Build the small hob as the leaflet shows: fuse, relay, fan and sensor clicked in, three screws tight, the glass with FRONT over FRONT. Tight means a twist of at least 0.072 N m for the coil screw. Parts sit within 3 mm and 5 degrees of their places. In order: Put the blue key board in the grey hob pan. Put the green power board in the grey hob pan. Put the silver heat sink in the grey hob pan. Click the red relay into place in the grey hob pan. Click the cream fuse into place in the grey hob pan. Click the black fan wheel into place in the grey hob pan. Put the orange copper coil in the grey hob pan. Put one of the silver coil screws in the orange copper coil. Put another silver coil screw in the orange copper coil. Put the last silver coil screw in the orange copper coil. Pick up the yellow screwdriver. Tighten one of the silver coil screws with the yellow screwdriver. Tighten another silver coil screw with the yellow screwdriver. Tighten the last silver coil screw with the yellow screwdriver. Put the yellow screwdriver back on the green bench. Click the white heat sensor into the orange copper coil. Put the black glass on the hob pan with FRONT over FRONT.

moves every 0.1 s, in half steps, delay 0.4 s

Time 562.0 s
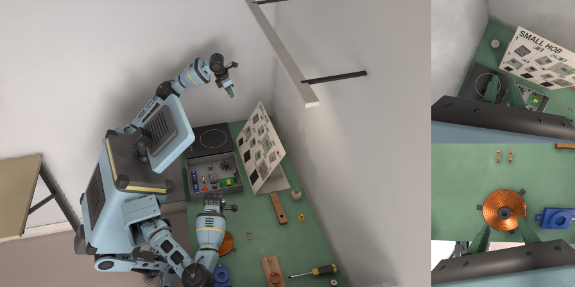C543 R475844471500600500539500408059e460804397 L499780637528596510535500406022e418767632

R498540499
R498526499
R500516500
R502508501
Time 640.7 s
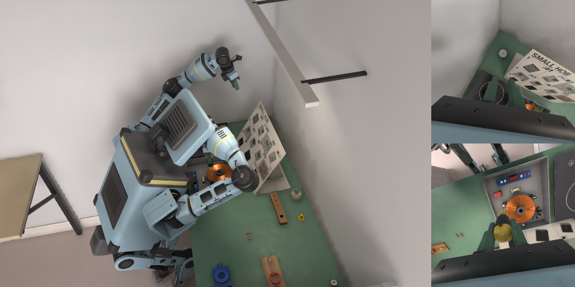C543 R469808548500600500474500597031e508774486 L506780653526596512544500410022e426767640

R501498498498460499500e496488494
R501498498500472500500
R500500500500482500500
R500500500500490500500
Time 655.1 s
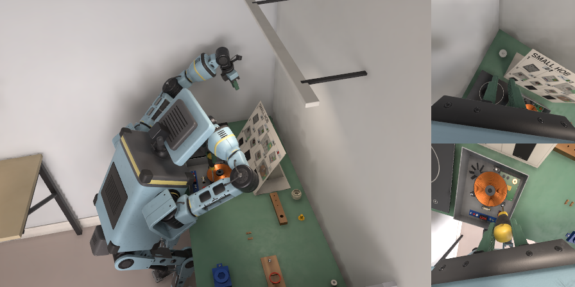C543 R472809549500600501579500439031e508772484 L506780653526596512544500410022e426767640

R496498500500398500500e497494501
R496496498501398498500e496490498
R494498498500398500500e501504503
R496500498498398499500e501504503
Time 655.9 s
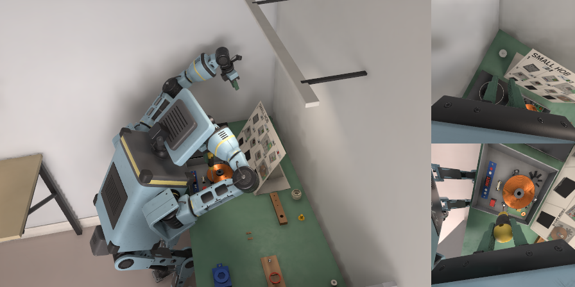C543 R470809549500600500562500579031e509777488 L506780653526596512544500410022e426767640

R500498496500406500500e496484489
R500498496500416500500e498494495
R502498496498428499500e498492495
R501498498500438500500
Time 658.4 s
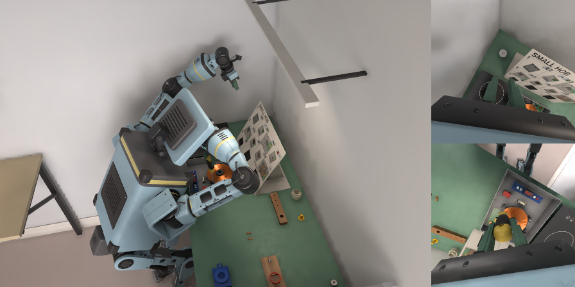C543 R470813548499600500439500579031e508772483 L506780653526596512544500410022e426767640

R504518502498618499500e482466490
R504518500498616499500e480466491
R507518499498616499500e478466491
R507518499497618501500e475464493
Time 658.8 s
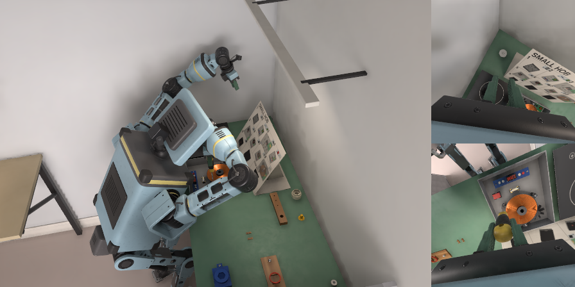C543 R470813549498600502520499598031e504764479 L506780653526596512544500410022e426767640

R506518496496618500500e473462497
R506518496496616498500
R504518495496610498500e488484503
R504518495496604500500e499500506
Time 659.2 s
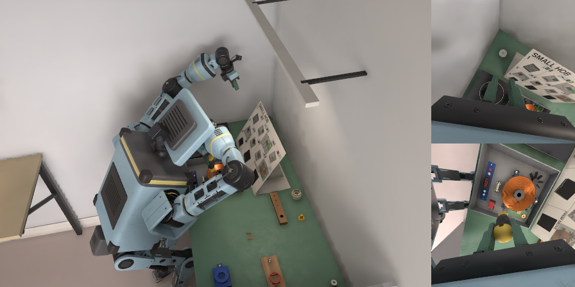C543 R471813549499600504588499548031e499756477 L506780653526596512544500410022e426767640

R505518493497602501500e498500506
R503518493497602501500e500502504
R502518494497602501500e508510508
R502518494497600501500e503504508
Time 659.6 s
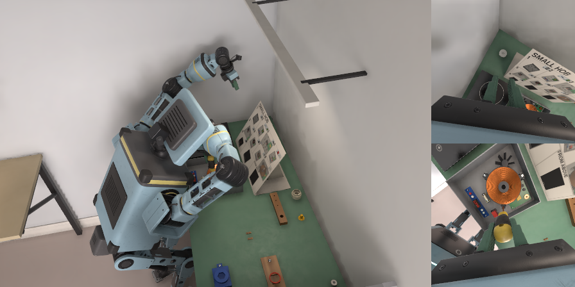C543 R471813550501600504594500466031e496751476 L506780653527596512544500410022e426767640

R502518494497600501500e504504506
R501518494497602501500e502504505
R501518494497602501500e504506506
R499518493499602502500e508512506
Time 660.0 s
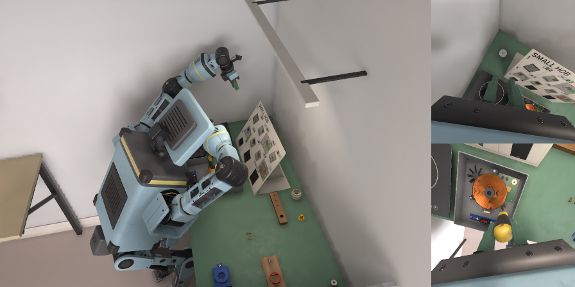C543 R472813549502600502545501411031e495751476 L506780653527596513544500410022e426767640

R498518495499602502500e507508505
R500518496499580502500e508510506
R501518498497538501500e508510506
R501518498497510501500e507510505
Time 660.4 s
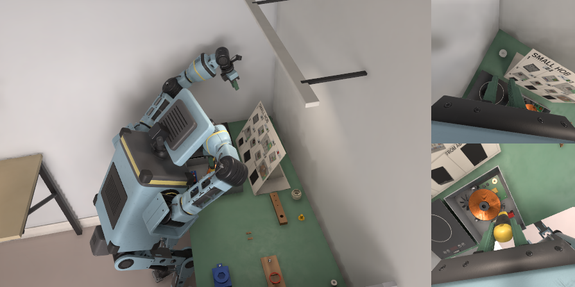C543 R472813548502600501472501404031e496751476 L506780653526596512544500410022e426767640

hold
hold
Re509512504
Re518524508
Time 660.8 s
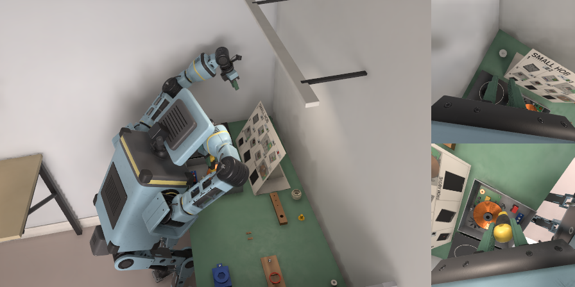C543 R472813548501600500433501426031e496752476 L506780653526596512544500410022e426767640

Re525532508
R501516498e524534510
R501510498499494502500e517524507
R501502498497488501500e509512504
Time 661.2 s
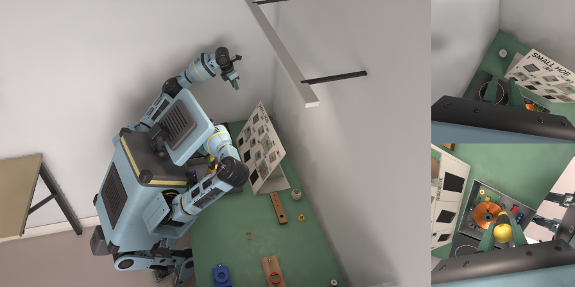C543 R471813548502600500433501426031e498754477 L506780653527596512544500410022e426767640

R500490500497488501500
R500480500500490500500e507512505
R499482502500478500500e514522508
R500492500500462500500e514524508
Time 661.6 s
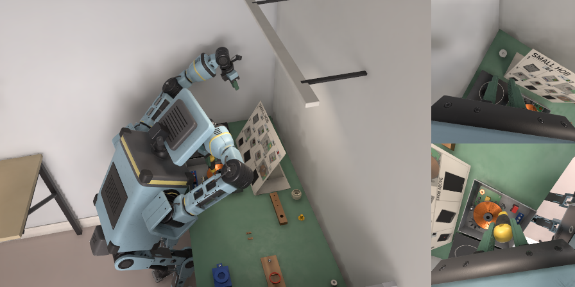C543 R472813548501600500435501424031e501758478 L506780653526596512544500410022e426767640

R501498503500444500500e512522507
R501500503500430500500
R499498502498416499500
R499498502498406499500e511522509
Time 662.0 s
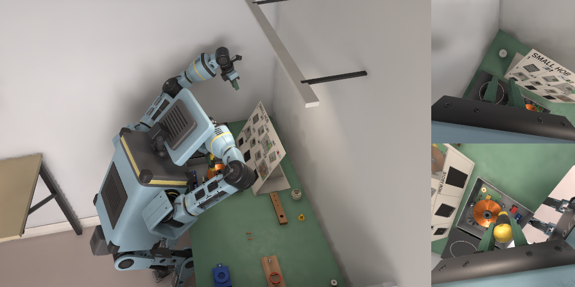C543 R472810548501600499447500416031e503762479 L506780653526596513544500410022e426767640

R498500504499398502500e509520508
R498500504499396502500
R498498504500394500500
R499498502498394499500
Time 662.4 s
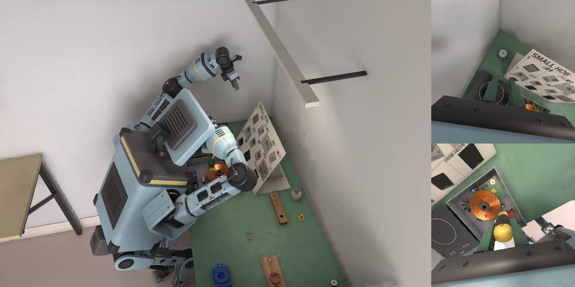C543 R472809548502600500500500400031e506767481 L506780653526596512544500410022e426767640

R497498501498394499500e508528517
R495498502500394500500
R495498502500394500500
R497500501498396499500e503514508
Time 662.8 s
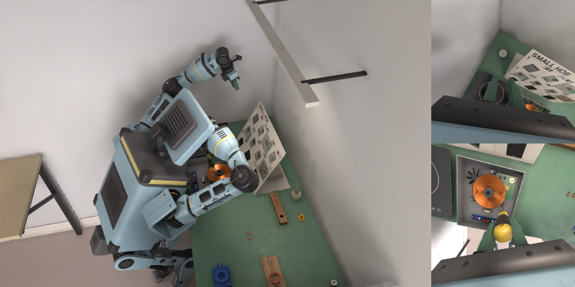C543 R472809549501600502571500430031e508774484 L506780653526596512544500410022e426767640

R497500501498398499500e501504503
R496498498500400500500e501500498
R496498498499400502500e500500500
R497498497498398499500e500498500
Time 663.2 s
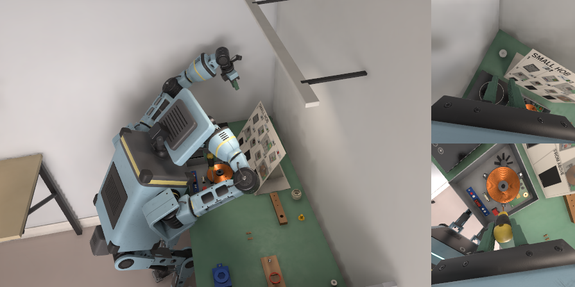C543 R471809549500600502600500502031e510779487 L506780653526596512544500410022e426767640

R497498497498398499500e499498502
R497498497500398500500e500500500
R499500497500400500500e495478487
R502498496500400500500e489460480
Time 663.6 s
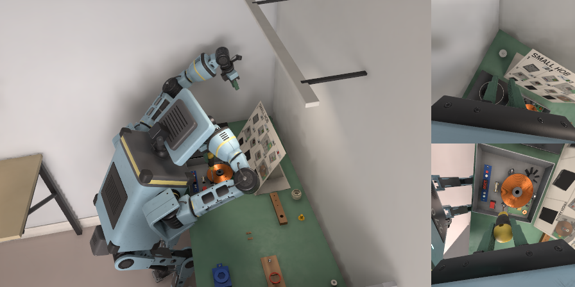C543 R470809549498600501571500570031e510779488 L506780653526596512544500410022e426767640

R500496496500406500500e490466483
R501498498500414500500e497488492
R501500498500426500500e501504503
R501500498500436500500e500500500
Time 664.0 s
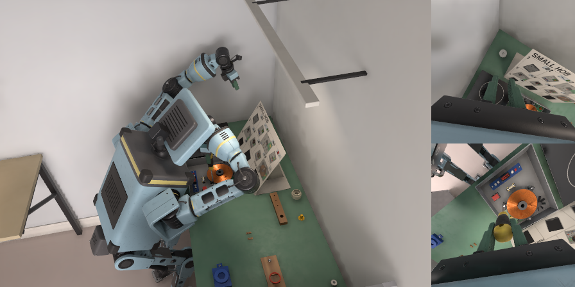C543 R470809548498600500503500600031e509775485 L506780653526596512544500410022e426767640

R501498498500448500500e497492497
R501498498500458500500
R501498498500470500500
R500500500500480500500
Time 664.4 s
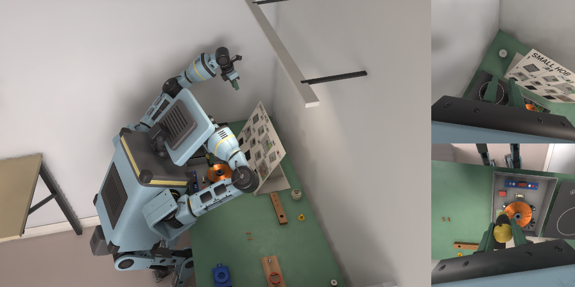C543 R470808548499600499445500584031e508774485 L506780653526596512544500410022e426767640

R500500500500490500500
R500500500498496499500
hold
hold
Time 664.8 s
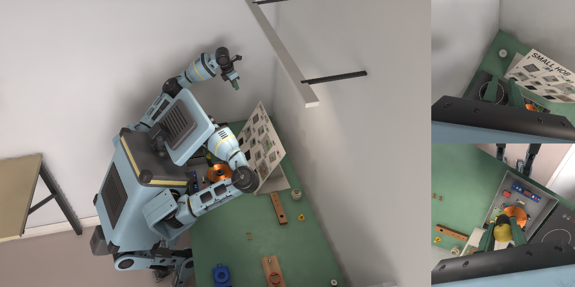C543 R470808547499600499424500565031e509775485 L506780653526596512544500410022e426767640

hold
hold
R500514500502500501500e502504494
R500526500503500499500e506510492
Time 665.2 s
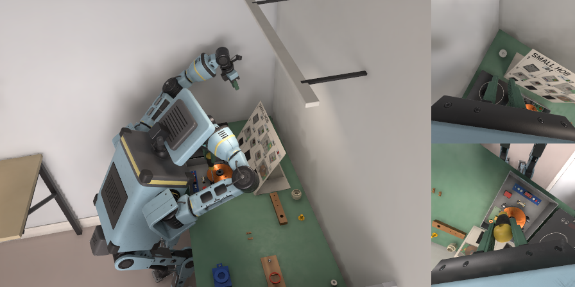C543 R470808547499600498422500562031e508775486 L506780653526596512544500410022e426767640

R500526500503500499500e504508495
R500520500
R500516500
R499518502500508500500
R501518503500548500500
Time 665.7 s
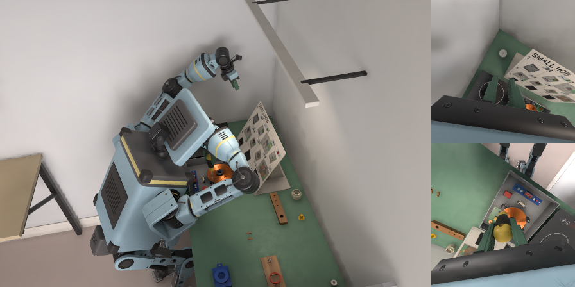C543 R470812547500600500422500562031e509776484 L506780653526596512544500410022e426767640

R501518503500590500500e493480491
R503518503500612500500e490472487
R503518503500616500500e488468488
R504518502498618499500e487468490
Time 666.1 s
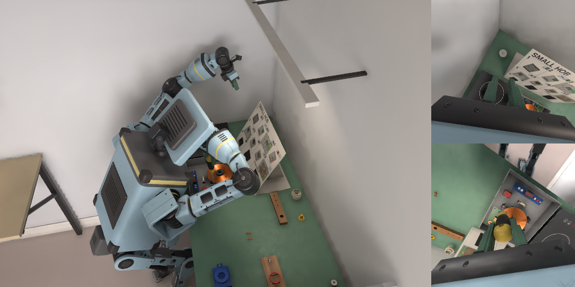C543 R470813547500600500426500567031e509775484 L506780653527596513544500410022e426767640

R504520502498618499500e484468491
R506520501496616498500e482466492
R506520501496616498500e481466494
R505520498496616498500e480466496
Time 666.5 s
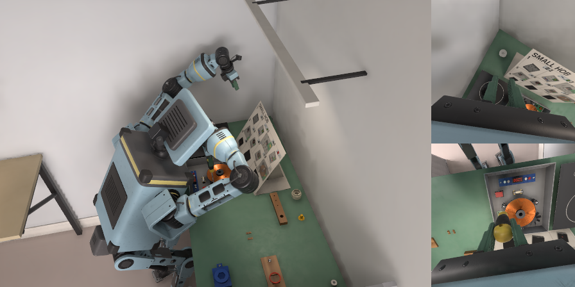C543 R470813548499600501498499600031e506768481 L506780653527596513544500410022e426767640

R506520496496618498500e478464495
R507520494496618500500e476464496
R507520494496616500500e473464497
R505520493496610500500e474468500
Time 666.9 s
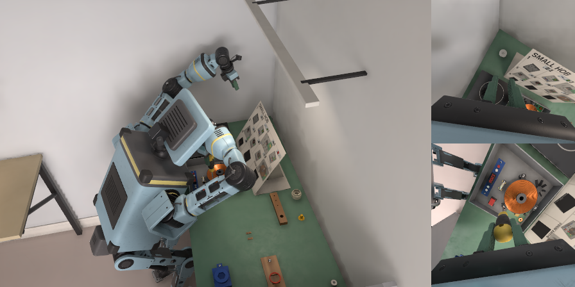C543 R470813549499600502575499566031e502760478 L506780653527596512544500410022e426767640

R505520493496604500500e488486503
R505520493495602502500e497498507
R503520493495602502500e501502507
R501520492496602500500e503506508
